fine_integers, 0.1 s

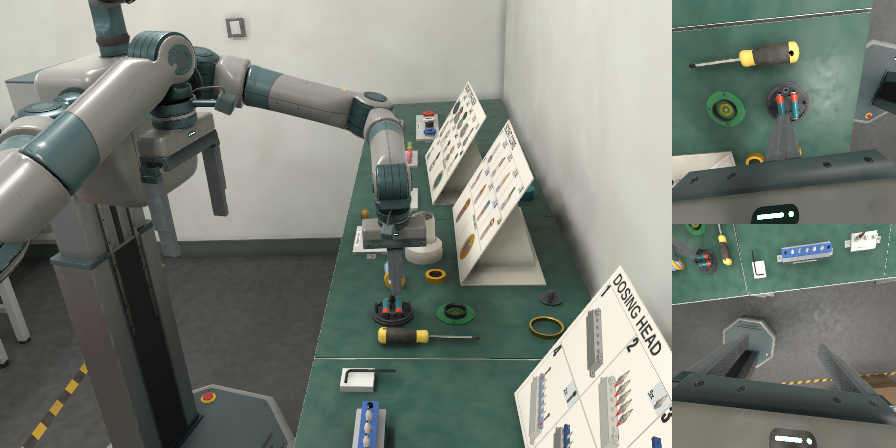R 413 -319 377, 0 0 -100, 0 -100 0, 128. L 606 65 59, -3 8 -100, -95 -32 0, 0. Base. Camera 963 -1026 780, -37 82 -44, 93 37 -9
41348,-31949,37680,-31403,-1,23,12800,60650,6549,5936,-25095,18113,1089,0,0,0,0

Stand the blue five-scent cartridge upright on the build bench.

41368,-31948,37642,-31398,-1,32,12800,58851,11394,8391,-24088,16742,3980,4000,-6,5,4
